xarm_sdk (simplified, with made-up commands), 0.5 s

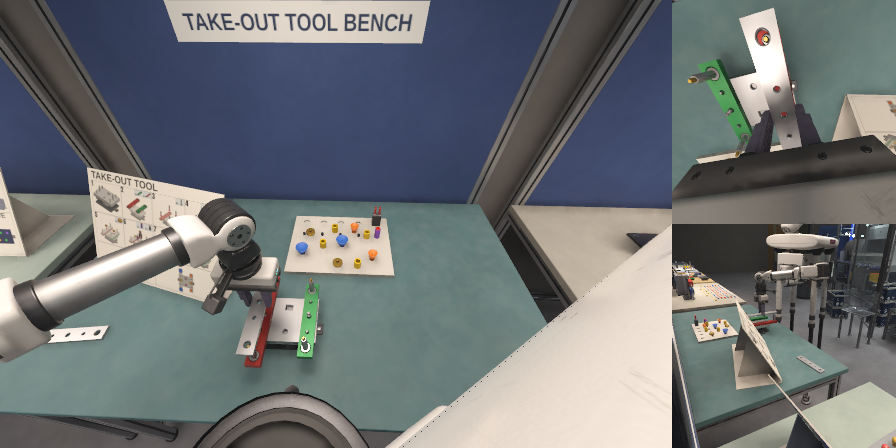R 559 -29 137, 0 0 -100, 52 85 0, 31. Base. Camera 241 -40 628, 62 -35 -70, -49 -87 0
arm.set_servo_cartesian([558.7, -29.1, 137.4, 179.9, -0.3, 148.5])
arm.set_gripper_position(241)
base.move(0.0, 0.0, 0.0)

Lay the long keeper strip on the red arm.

arm.set_servo_cartesian([559.9, -29.3, 109.0, 179.9, 0.2, 148.5])
arm.set_gripper_position(0)
base.move(-0.1, -0.1, 0.0)
